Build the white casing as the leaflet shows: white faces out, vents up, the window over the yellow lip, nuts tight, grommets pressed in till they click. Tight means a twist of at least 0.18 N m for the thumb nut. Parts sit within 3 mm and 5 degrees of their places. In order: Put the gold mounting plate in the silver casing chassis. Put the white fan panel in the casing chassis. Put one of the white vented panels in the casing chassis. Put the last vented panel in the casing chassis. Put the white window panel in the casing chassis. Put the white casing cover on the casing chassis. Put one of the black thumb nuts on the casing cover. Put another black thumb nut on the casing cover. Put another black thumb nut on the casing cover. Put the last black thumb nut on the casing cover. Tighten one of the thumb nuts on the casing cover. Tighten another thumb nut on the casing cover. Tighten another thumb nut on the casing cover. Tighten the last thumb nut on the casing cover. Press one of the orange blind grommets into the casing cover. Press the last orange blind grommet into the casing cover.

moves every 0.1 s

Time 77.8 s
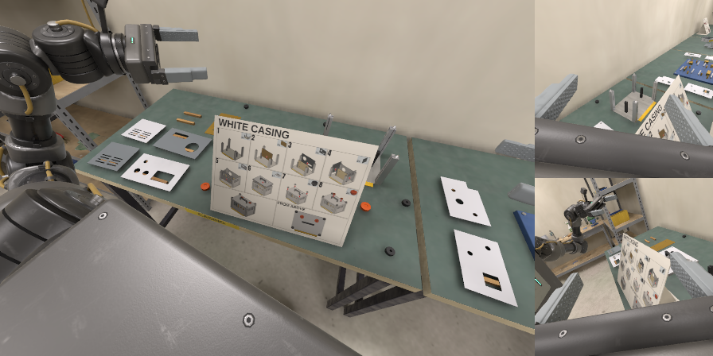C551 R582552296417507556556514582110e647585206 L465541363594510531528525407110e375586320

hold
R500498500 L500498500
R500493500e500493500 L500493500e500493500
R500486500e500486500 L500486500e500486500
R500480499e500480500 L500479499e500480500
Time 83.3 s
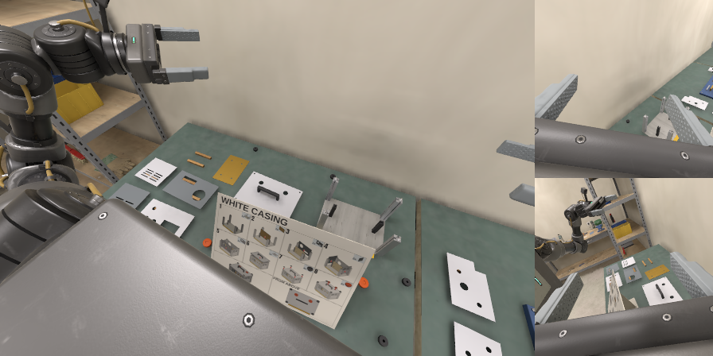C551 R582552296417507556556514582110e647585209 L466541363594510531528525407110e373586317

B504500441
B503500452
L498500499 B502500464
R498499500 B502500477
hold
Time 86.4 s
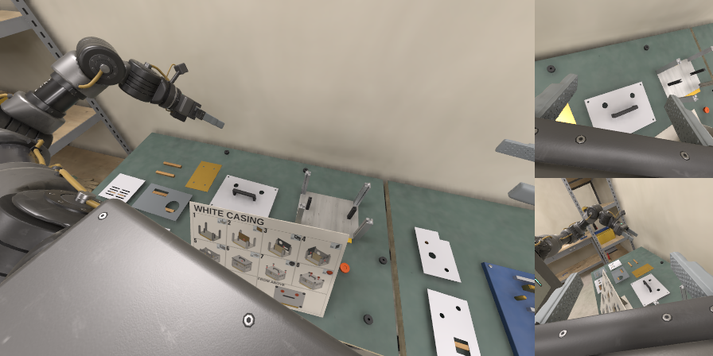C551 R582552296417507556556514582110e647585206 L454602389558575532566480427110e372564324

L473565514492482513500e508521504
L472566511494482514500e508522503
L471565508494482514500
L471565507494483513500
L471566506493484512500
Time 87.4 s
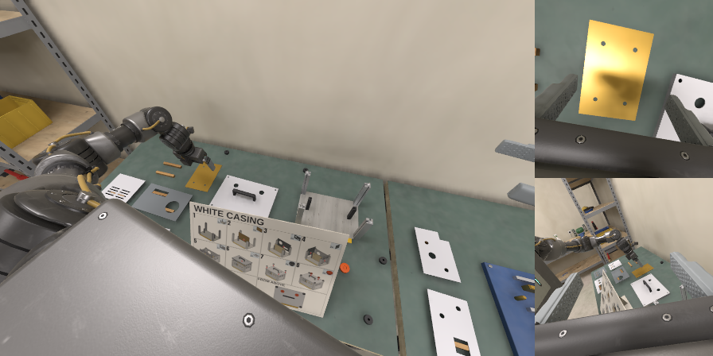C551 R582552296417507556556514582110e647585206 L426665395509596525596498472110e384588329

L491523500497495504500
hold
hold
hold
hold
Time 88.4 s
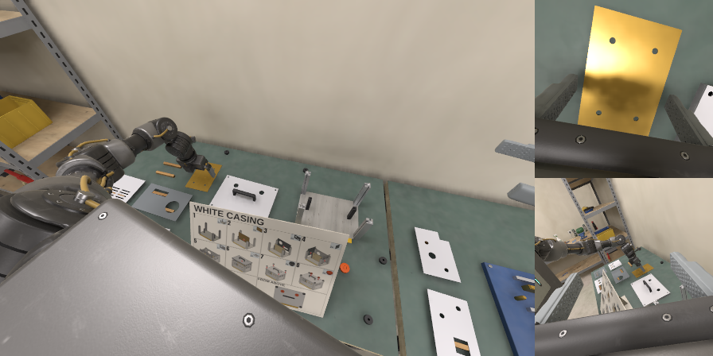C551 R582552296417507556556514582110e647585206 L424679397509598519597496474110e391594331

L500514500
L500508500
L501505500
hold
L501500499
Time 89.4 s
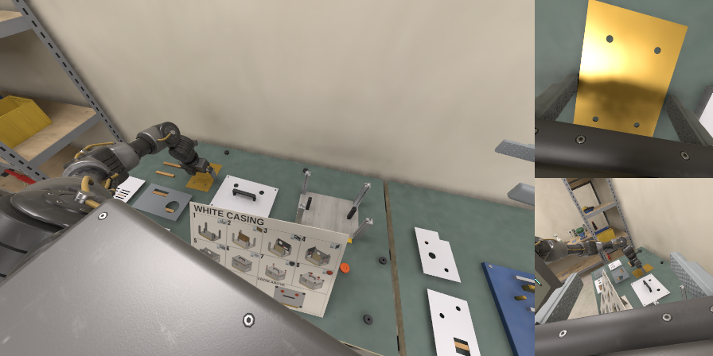C551 R582552296417507556556514582110e647585206 L425682397509598519596496474110e393596331

L502503500500500501500
L502504500501500502500
L502506499501500502500
L501508499500500502500
L501510499499500502500
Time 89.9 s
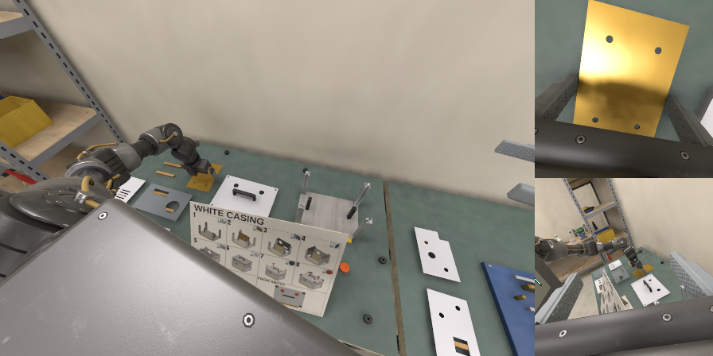C551 R582552296417507556556514582110e647585207 L425683397506598521597500474110e393597332

L501511500494500504500
L501511500489500504500
L500509500486500505500
L501506500486500504490
L501505500491500502500
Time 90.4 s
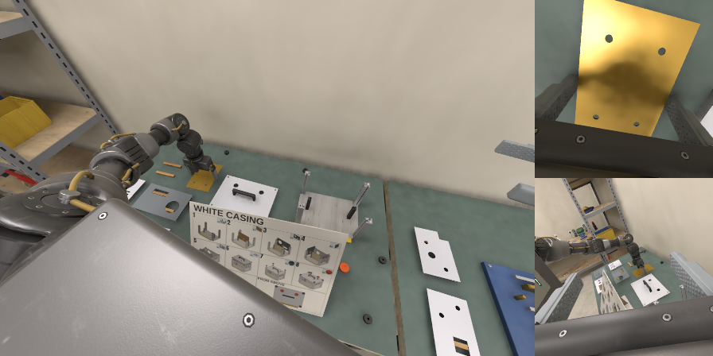C551 R582552296417507556556514582110e646585206 L425683397500600502597500474110e406595340

L501505500496500501500
hold
hold
hold
hold
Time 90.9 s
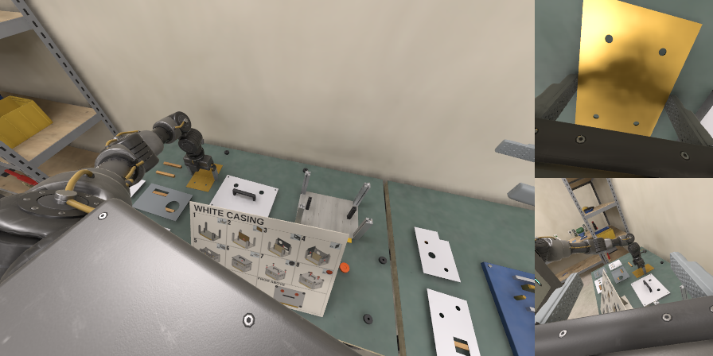C551 R582552296417507556556514582110e647585206 L425683397500600500597500474109e409595343

R497508510493501500492 L500503500
R492518520485503500475 L500502499
R488528533475505500500 L500499500
R485536540469506501464 L500494500
R483541545466508502500 L500483501
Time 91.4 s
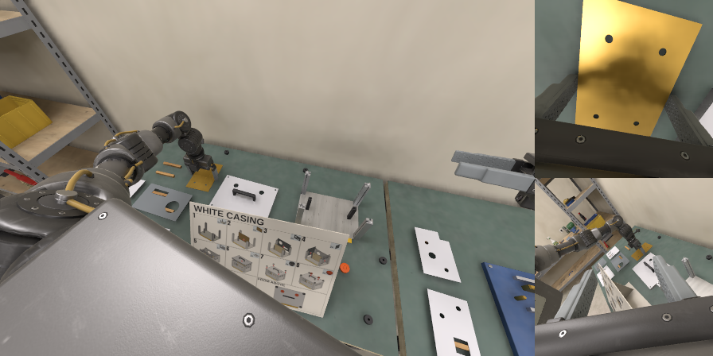C551 R578562307420523555560537571071e646582219 L426682396500600500597500474109e409594342

R482545547465509504473 L500470501
R482545548465510505500 L503463501501498502500e490481505
R481544547466511506482 L508462502502496505500e494476509
R483539542470511507500 L516465505504492509500e503469516
R486534537474511507500e482495536 L522467508506488512500e514463521
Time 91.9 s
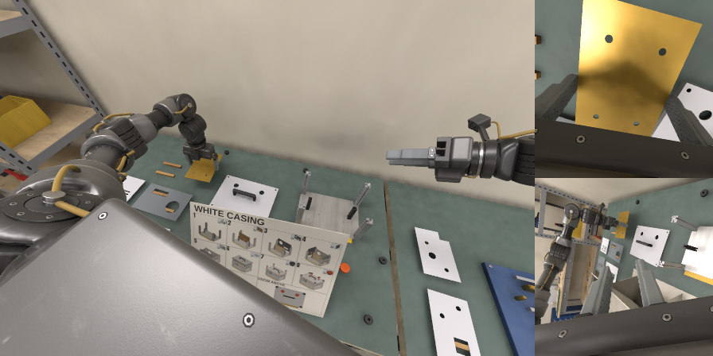C551 R569583330425546547562573528031e637581246 L429667398493600503598507480109e406585345

R488532535476511507494e483493531 L528467508508487514500e524459525
R487534539475513507500 L538461508511489512500e529455524
R485537541474515508500 L549458506515494508500e529454521
R486531536477514507500 L557460504518504497500e510457511
R489524526483511504500 L561467498519514487500e490467501
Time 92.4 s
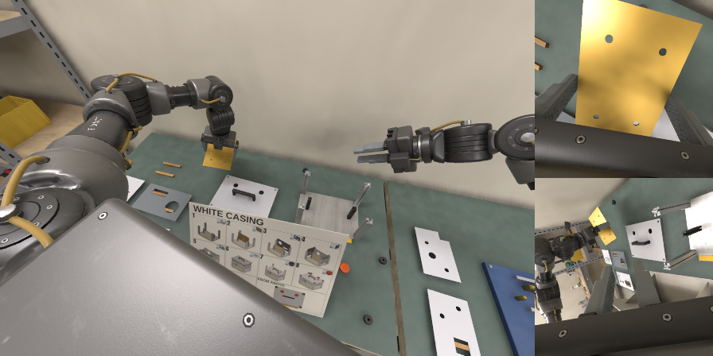C551 R560602350427556540552583478025e624579263 L452647401482595526598521494109e416563355

R494511514491506502500 L562470491518520480500e474484492
L566470486516520476500
L568470483509513473500
L567471480499504472500
L560475478488495472500
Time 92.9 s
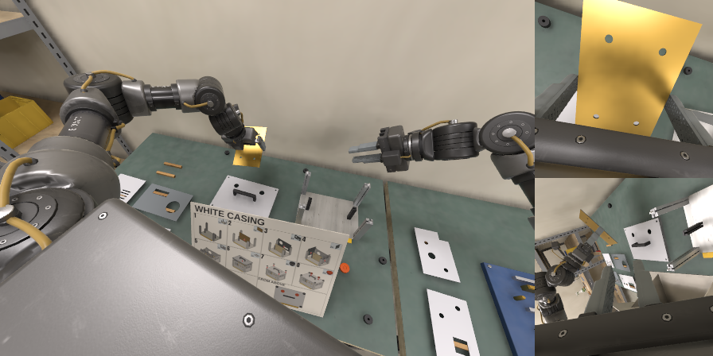C551 R560604353428557540550582472025e621578268 L484634394527587540595481476109e407561352

L553479477480489474500
L547481475475486476500
L546480473474487478500
L552479467476495481500
R500500499 L558479463480506486500e526504509
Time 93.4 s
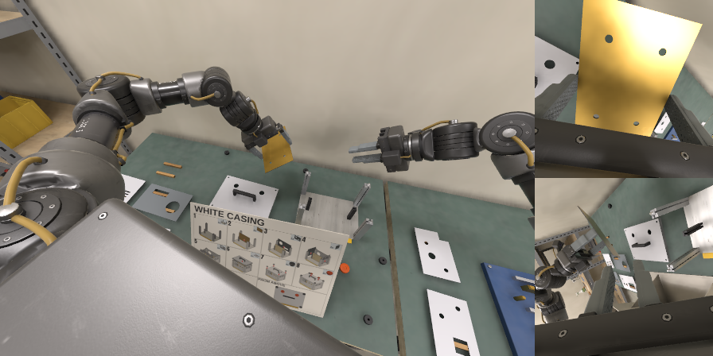C551 R560604353428557540550582472025e621578267 L506626381552584514584447506109e412563354

L561482460487518492500e538499512
L560484458494527496500e550496514
L556486458500533499500e556491512
L548488462502533500500e559489510
L538490470503528501500e552487505
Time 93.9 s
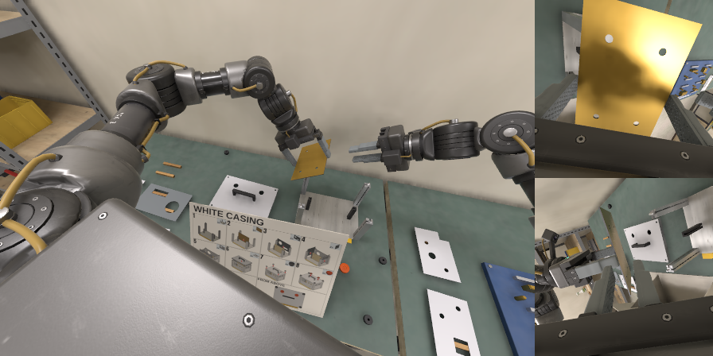C551 R560604353428557540550582472025e621578267 L536618359554581477576442471109e436559360

L527493477502520501500e540489502
L514495488501511500500
hold
hold
hold
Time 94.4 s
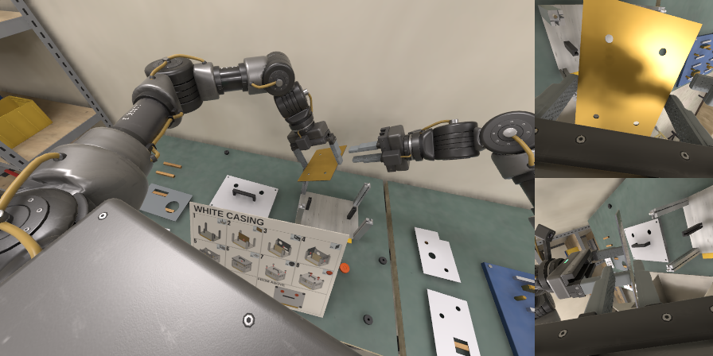C551 R560604353428557540550582472025e621578267 L541617355550582471571443460109e447556360

R499501500500500500496
R495506502500501500500
R490512504
R486513506500501500500
R486511507
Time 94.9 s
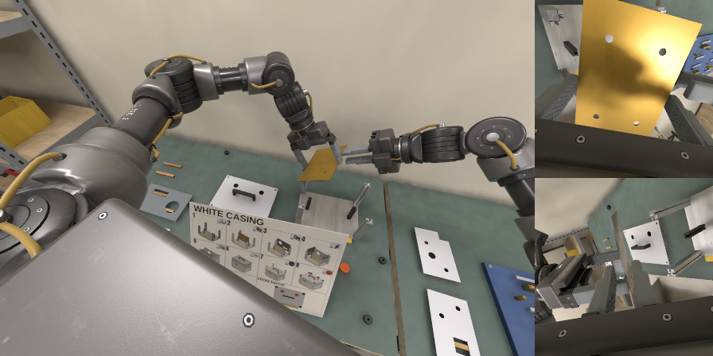C551 R556608355429557541549582471021e619580269 L541617355550582471571443460109e447557360

R487509506
R489509505
R494506503
hold
R500499500
R500499500500500500480
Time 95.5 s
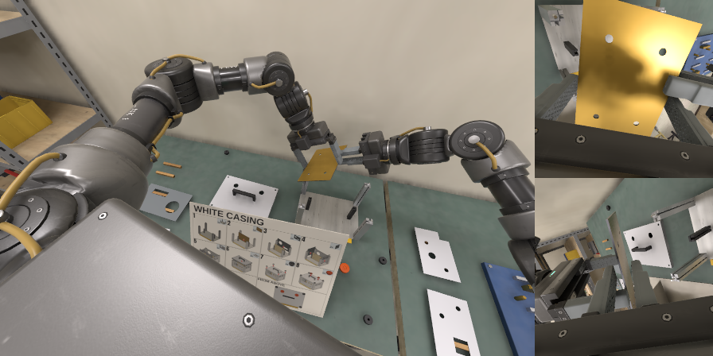C551 R552611357429557541549582471021e615582271 L541617355550582471571443460109e447557360

hold
hold
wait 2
R500500499
hold
hold
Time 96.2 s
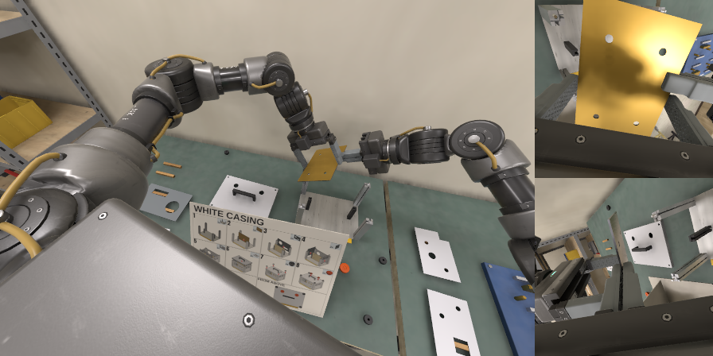C551 R552611357429557541549582471002e615582271 L541617355550582471571443460109e447557360

hold
L500499500500500499504
hold
L500499500500500500510
L499497500
L498496500
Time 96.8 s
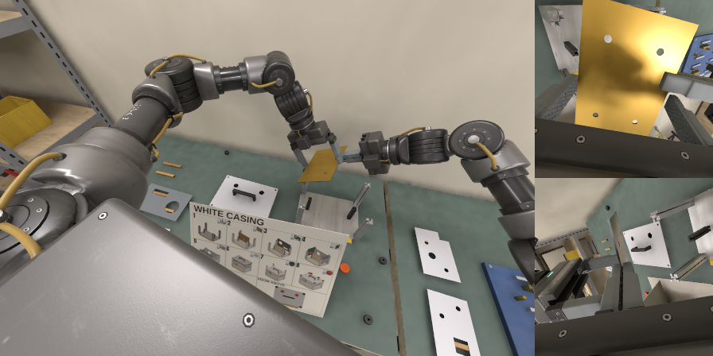C551 R552611357429558540550582471002e616582271 L541616355550582471571443460110e447556360

L495492502
L491487505501500500500
L485480510503499500500
L481479515508498501496
L481489524518496503500
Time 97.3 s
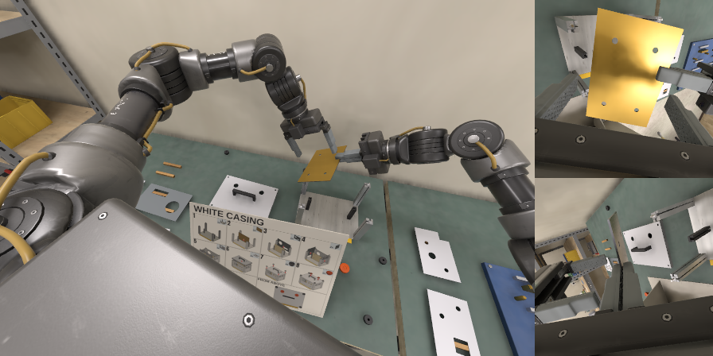C551 R552611357429558540550582471002e615582271 L536609359550583476572445458110e442551360

L483505531528493504490
L482516540533491505500
R502498499 L479520549535490505495
R507494497499501500500 L475522555535491506500
R512491496497502498500 L473523557535491507500
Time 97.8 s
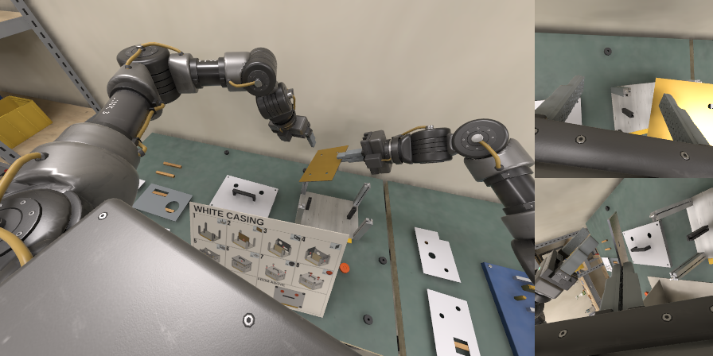C551 R554610356430558541550581470002e616582270 L525617384540584535583482448095e436550360

R510495501492506493500 L477519549529493506500e496511500
R504502506487511489500e492473517 L482514536522494504500
R502504505481518488500e489466520 L489507520513496502500
R504504501478524488500e489460519 L494504508
R506503496476527490500e486454520
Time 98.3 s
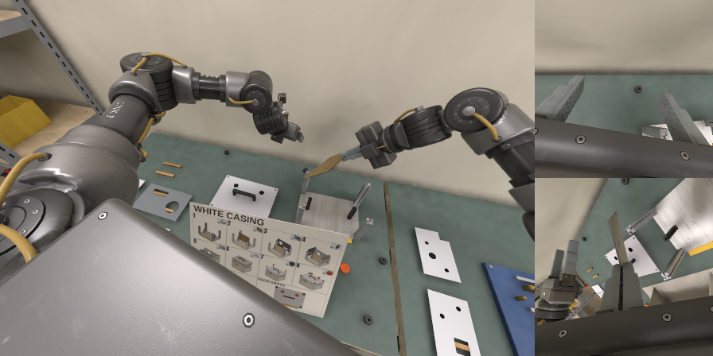C551 R556611358450578537552561440002e613568277 L518621396533574559587500451095e435554360

R507502493475528491500e479452521
R508502492475529491500e472451522
R507502492476529491500e465455521
R508502490478530490500e461459519 L500499500
R508502487480531489500e460467516
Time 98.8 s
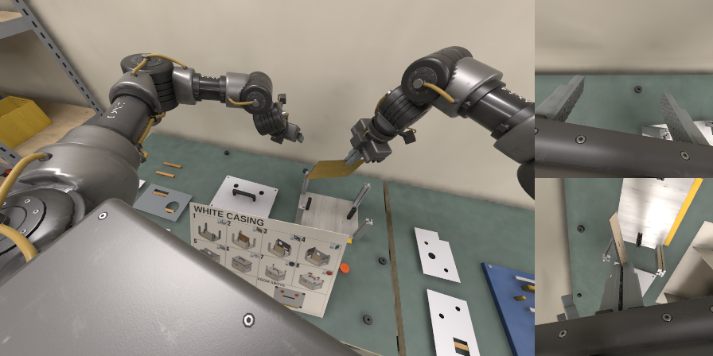C551 R561613353483597515513517402002e599545287 L519622396533574559587500451095e435555360

R509503483483531487500e462471512
R510504482487529486500e466477509
R508513486491522488500e475490506
R504523490494515492500e481503506
R501532495497507496500e488511505
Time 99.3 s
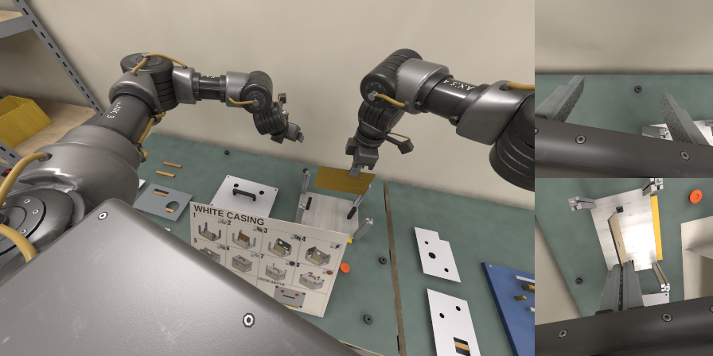C551 R564620347505600499475500403002e583537292 L519621396533574559587500451095e435555360

R500534499499502498500e491511504
R500534500e494512503
R500530499500500499500e493514503
R499518499e495511502
R499506500e499505501
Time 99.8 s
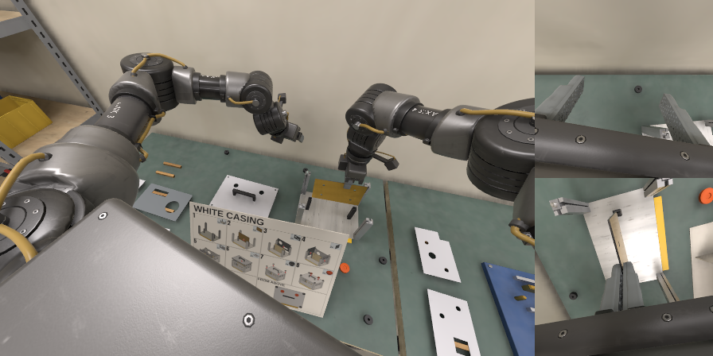C551 R564634347507600498474500403002e579544294 L519621396533574559587500451095e435555360

Re500499500
hold
hold
R500498499
hold
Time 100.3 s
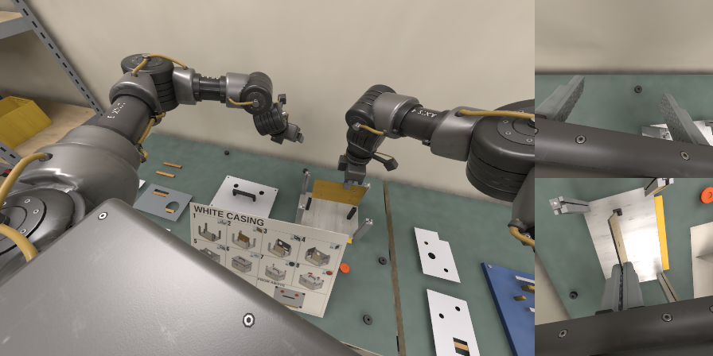C551 R564635347507600498474500403002e579544294 L518622396533574559587500451095e435555360

hold
R500500500
R501502500500499501500
R501504499500499502500
R501505499
R501505500
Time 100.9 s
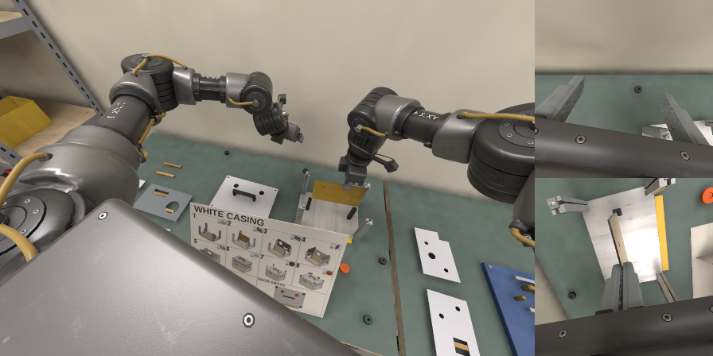C551 R564636347505600498475500403002e581545294 L519622396533574559587500451095e435555360

R500505500
R499504499
R499502499500499501500
R500500499
R501499499500499500500
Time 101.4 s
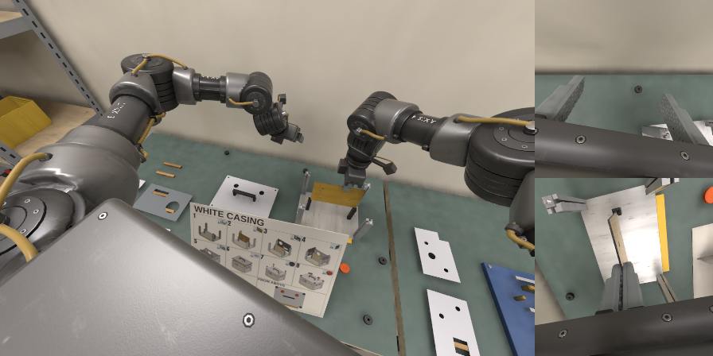C551 R564638347504600498476500403002e581547294 L519622396533574559587500451095e435555360

R500500499
R498502500500500500500
R497503500500501501500
R497503500
hold
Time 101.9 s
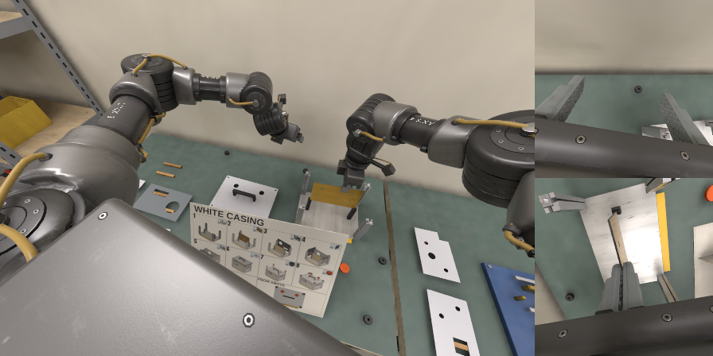C551 R564640347504600499475500403002e580548294 L519622396533574559587500451095e435555360

R498501499500500501500
R498500498500501501500
R498500498500502501500
R499501499
R500503500500499502500
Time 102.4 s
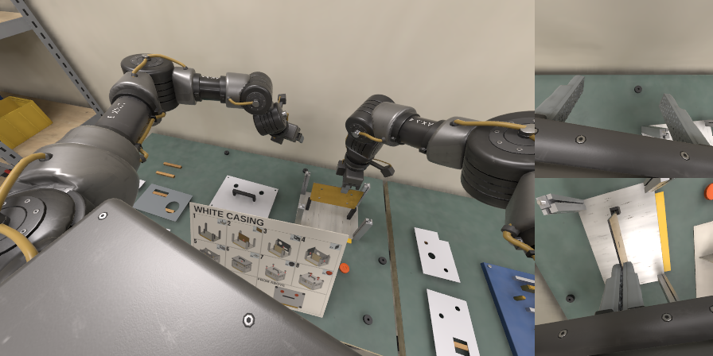C551 R564640347504600499473500404002e580548294 L518622396533574559587500451095e435555360

R501504500
R501504499500499503500
R502504499
R502504499501500503500
R501503499
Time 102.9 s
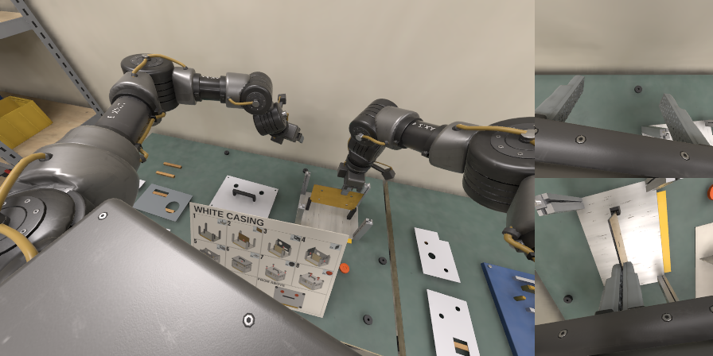C551 R564643347501600499475499403002e583550293 L518622396533574559587500451095e435555360

R501500499
hold
hold
hold
hold
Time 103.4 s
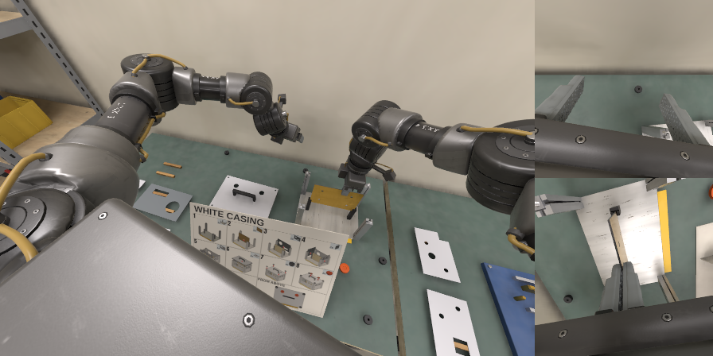C551 R565643347500600500475500403002e584550293 L518622396533574559587500451095e435555360

hold
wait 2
R500509499
R500520499
R500528499
R500527499
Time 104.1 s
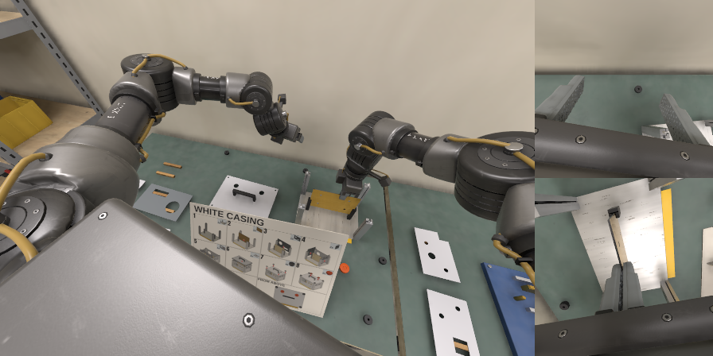C551 R565650347500600500475500403002e583555293 L518622396533574559587500451095e435555360

R500521499
R500513499
R500507499
R500505499500500500519
R500503499
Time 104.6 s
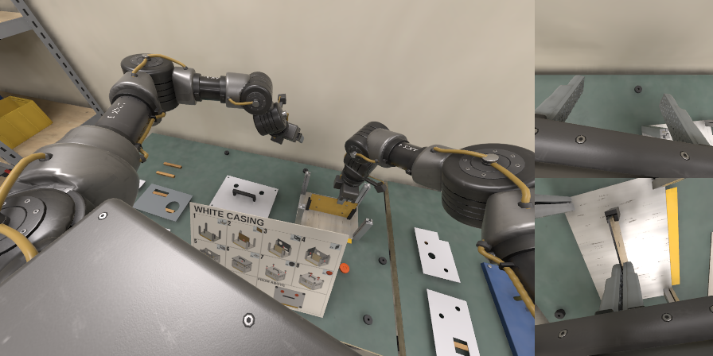C551 R565658347500600500474500403002e581561293 L519622396533574559587500451095e435555360

hold
hold
hold
R500500500
hold
hold
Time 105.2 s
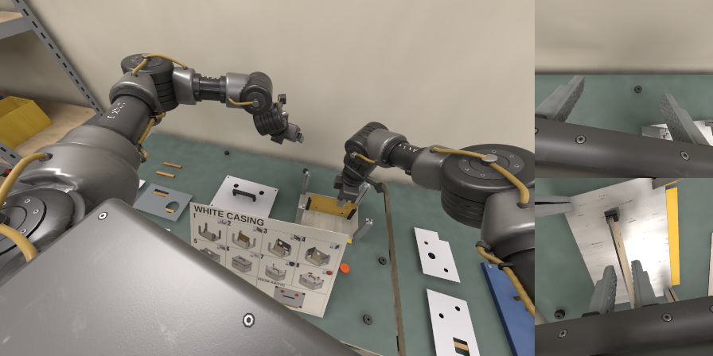C551 R565658347500600500475500403021e581561293 L519622396533574559587500451095e435555360

hold
R500491499
R500480499
R500466500
R500458501501499500500
R502456504507497496500e518461495
